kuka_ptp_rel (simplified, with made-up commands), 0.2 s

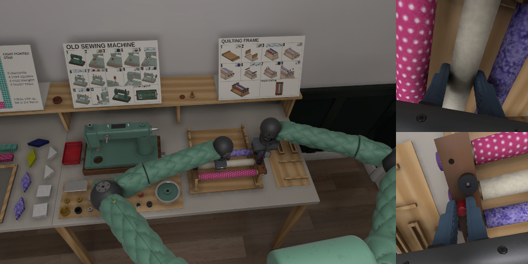R joints 86 41 -91 107 -95 87 -114, 748 -132 145, 0 -1 -100, 0 100 -1, 13. L joints 75 37 -84 110 -114 87 163, 749 75 98, 21 0 -98, 98 0 21, 33. Torso joints 629. Base. Camera -58 310 1391, 61 -10 -78, -11 -99 4

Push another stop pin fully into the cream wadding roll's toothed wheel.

R: PTP_REL {A1 -0.19, A2 0.02, A3 -0.08, A4 0.11, A5 -0.21, A6 -0.15, A7 0.11}
R: GRIP(7.7)
L: GRIP(30.2)
